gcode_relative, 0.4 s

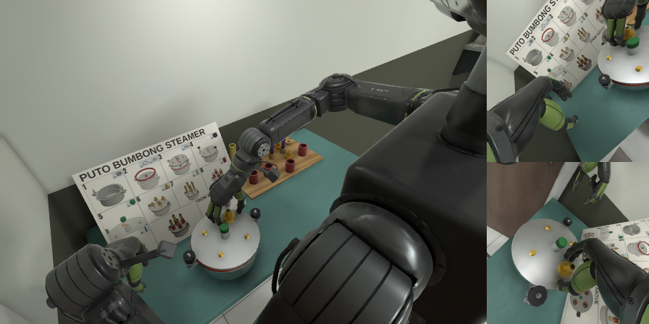R 396 112 924, 0 0 -100, 14 99 0, 49, tips 14 15 124, 24 79 125, 6 79 125, -10 40 66, -21 39 59. L 369 369 972, 0 0 -100, -93 36 0, 41, tips 15 -19 124, 23 -75 125, 6 -75 125, -10 -40 66, -22 -39 60. Base. Camera 11 356 1470, 61 -49 -62, -66 -75 -6

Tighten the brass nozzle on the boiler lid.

T1 G91 G1 X2.1 Y0.0 Z-0.1 A0.0 B0.0 C-0.2 S16.4
T1 M100 (thumb) 0.3 13.5 0.5
T1 M100 (index) -0.1 -14.7 0.6
T1 M100 (middle) 0.5 -14.2 0.5
T2 G91 G1 X0.0 Y0.0 Z0.0 A0.0 B0.0 C0.0 S40.8
